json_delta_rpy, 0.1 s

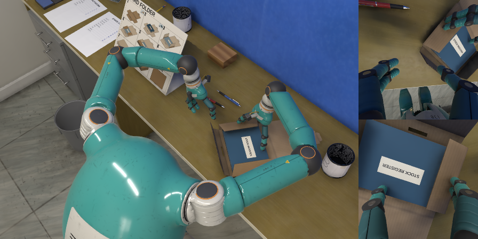R 527 -132 43, -26 16 -95, 38 92 5, 126, tips 0 -75 146, 12 73 147, -12 74 147. L 456 52 115, 1 -29 -96, -7 -96 28, 79, tips 0 48 146, 12 -48 147, -12 -48 146. Base. Camera -273 -508 1302, 43 42 -80, 62 -78 -7

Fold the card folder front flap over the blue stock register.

{}
